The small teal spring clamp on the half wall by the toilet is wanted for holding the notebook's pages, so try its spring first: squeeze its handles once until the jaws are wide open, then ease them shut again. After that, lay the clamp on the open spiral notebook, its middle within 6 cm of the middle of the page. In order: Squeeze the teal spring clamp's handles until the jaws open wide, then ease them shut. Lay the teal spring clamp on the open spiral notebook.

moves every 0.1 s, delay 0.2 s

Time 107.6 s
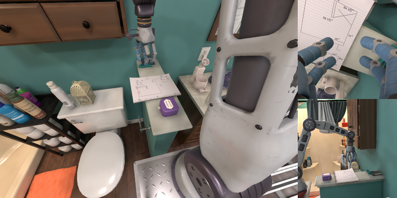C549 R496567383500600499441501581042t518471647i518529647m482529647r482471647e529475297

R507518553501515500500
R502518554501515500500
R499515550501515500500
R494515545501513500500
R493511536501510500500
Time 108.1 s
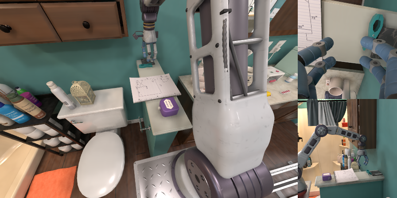C549 R500576411500600499465501594042t518471647i518529647m482529647r482471647e526488321

R493508527501508500500
R495504516501505500500
R498502506
hold
hold
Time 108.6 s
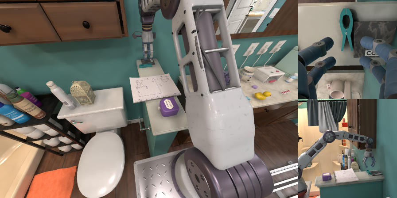C549 R497580425500600500480500598042t518471647i518529647m482529647r482471647e523502336

R500501500
R501507499
R502515498
R502522497
R502525498
R501523499
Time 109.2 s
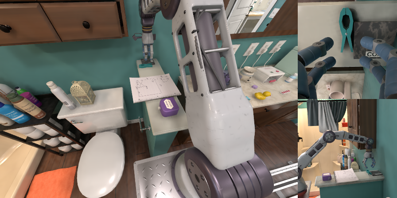C549 R498583425500600500480500598042t518471647i518529647m482529647r482471647e523502336

R501519499
R500514499
R500510500
R500506499
R501504498
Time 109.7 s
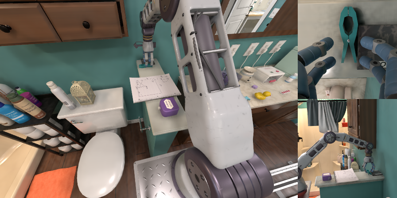C549 R498594424500600500480500598042t518471647i518529647m482529647r482471647e522503337

R501502495
R502501492
R502500490
R502501490
R501504493
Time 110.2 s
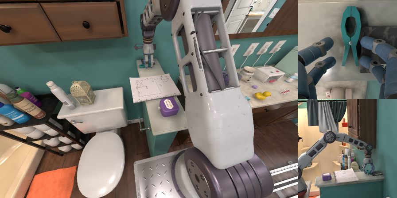C549 R499596422500600500480500598042t518471647i518529647m482529647r482471647e523502336

R501506496
hold
hold
hold
Rt500504500i500496500m500496500r500504500
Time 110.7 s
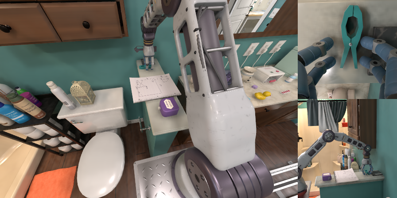C549 R499598419500600500480500598042t518471647i518529647m482529647r482471647e523500335

Rt500505500i500495500m500495500r500505500
Rt500506500i500495500m500495500r500505500
Rt500505500i500495500m500495500r500505500
Rt500505500i500495500m500495500r500505500
Rt500505500i500495500m500495500r500505500
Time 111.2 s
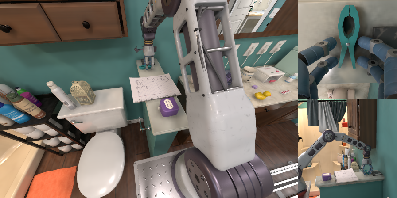C549 R499598419500600500480500598032t518477647i518524647m482524647r482476647e523500335

Rt500505498i500494498m500494498r500506498
Rt500513495i500481493m500481493r500519493
Rt500521490i500470486m500470486r500530486
Rt500523489i500467484m500469485r500530485
Rm500477489r500522489
Rt500516494i500475490m500486495r500514495
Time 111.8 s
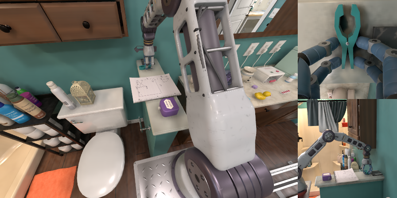C549 R499598419500600500480500598025t518480646i518521646m482516645r482485645e523500335

Rt500515494i500476490r500512495
hold
Rr500513495
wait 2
Rt500511496i500483494m500492497r500507497
Rt500508497i500487496m500496499r500503499
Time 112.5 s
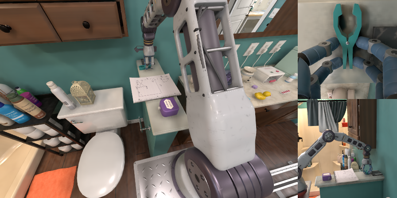C549 R499598419500600500480500598025t518480646i518521646m482516645r482485645e523500335

Rt500506498i500490497m500499500r500500501
Rt500505499i500492498m500501501r500499501
Rt500504499i500494498m500501500r500501500
Rt500504499i500495499m500498499
Ri500496499
hold
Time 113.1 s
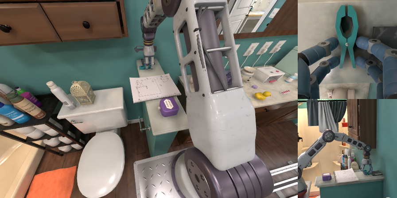C549 R499598419500600500480500598027t518479647i518521646m482522647r482478647e523500335

hold
R500494500t500503499r500503499
R500487498
R501480494i500496499m500497499
R501481490
R501487492
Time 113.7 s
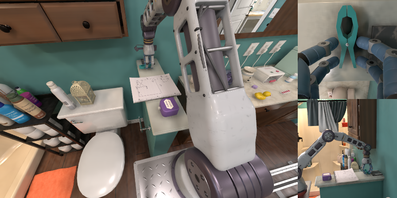C549 R499596419500600500480500598027t518479647i518522646m482522647r482478647e523499334

hold
R500500500
hold
R500500499
R502499491
R505497481
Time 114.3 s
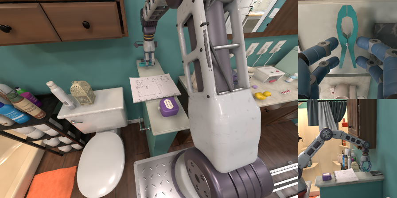C549 R500590416500600500480500598028t518479647i518522646m482523647r482478647e524496330

R508496470
R509496463
R510496458
R511496456
R512497454
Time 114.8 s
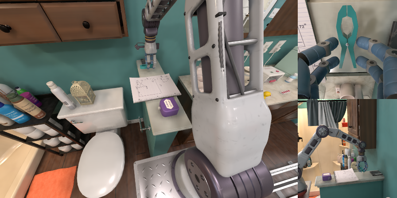C549 R503589405500600500480500598028t518479647i518522646m482523647r482478647e526488321

R512498454
R511501454
R511504456
R510508462t500502499i500497499
R508512470
